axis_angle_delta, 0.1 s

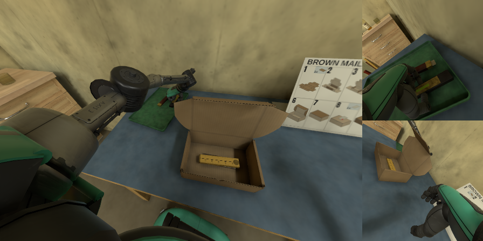R 394 -348 969, 12 19 -97, 51 83 23, 71, tips 15 4 125, 21 90 125, 4 90 125, -12 91 121, -27 90 109. L 675 346 804, 14 2 -99, 3 -100 -2, 12, tips 18 -28 106, 18 -64 108, 6 -45 63, -10 -41 56, -21 -40 51. Base. Head 25 40. Camera 136 35 1282, 60 32 -73, 41 -91 -6

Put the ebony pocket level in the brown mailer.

right position: 0.1 0.0 0.0; gripper: 7.1; thumb: 0.0 0.1 0.0; index: 0.0 0.0 0.0; middle: 0.0 -0.1 0.0; ring: 0.0 -0.1 0.0; little: 0.0 0.2 -0.1
left position: -0.1 0.0 1.8; rotation: -0.23 0.96 0.18 0.2; gripper: 0.0; thumb: 0.1 -1.4 -0.6; index: 0.2 1.5 -0.7; middle: 0.0 -0.1 -0.1; ring: 0.0 -0.2 -0.1; little: 0.0 -0.1 -0.1
base: 0.0 0.0 0.0
head: -0.1 0.0
